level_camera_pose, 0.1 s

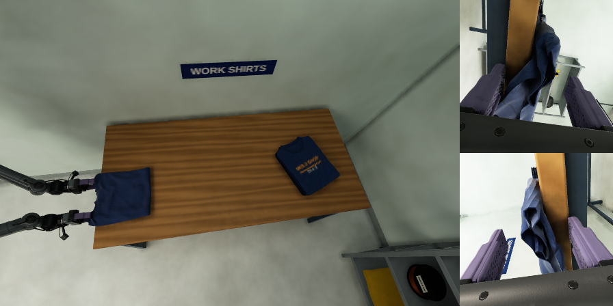R -647 1258 208, 99 0 14, 0 100 0, 77. L -676 1260 395, 99 0 15, 0 -100 0, 76. Base. Camera 1271, 7 89 44, 100 -8 0
R338815302599500514500600500077 L331815349599500515500400500076 B500500500

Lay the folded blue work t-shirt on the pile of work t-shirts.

R338813302599500514500600500068 L331814349599500515500400500068
